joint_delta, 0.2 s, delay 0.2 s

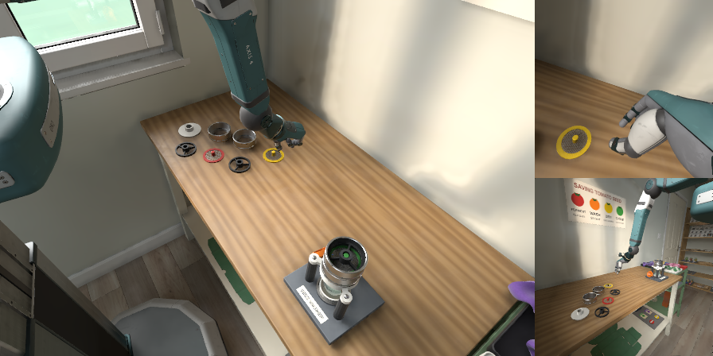R joints -15 82 86 -28 30, 625 187 105, 5 33 -94, 99 -14 0, 13, tips 15 27 124, 15 67 125, 6 43 74. Torso joints 938. Camera 259 -436 718, 30 62 -72, 90 -43 0

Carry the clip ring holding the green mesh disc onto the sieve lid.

R576427600476499501t500500500i499501500m500500500
